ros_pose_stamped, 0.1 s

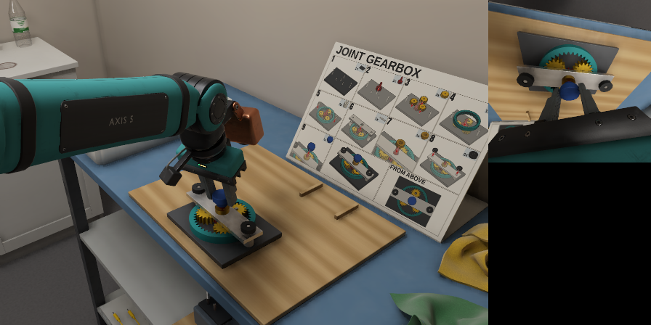R 526 48 89, 30 3 -95, -10 100 0, 34. Camera -35 -408 591, 70 50 -51, 58 -81 -1
pose: {position: {x: 0.5258, y: 0.0480, z: 0.0888}, orientation: {x: -0.048, y: 0.987, z: 0.010, w: 0.151}}
gripper: {position: 0.0342}

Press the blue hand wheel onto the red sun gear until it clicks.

pose: {position: {x: 0.5259, y: 0.0476, z: 0.0859}, orientation: {x: -0.046, y: 0.987, z: 0.008, w: 0.151}}
gripper: {position: 0.0257}
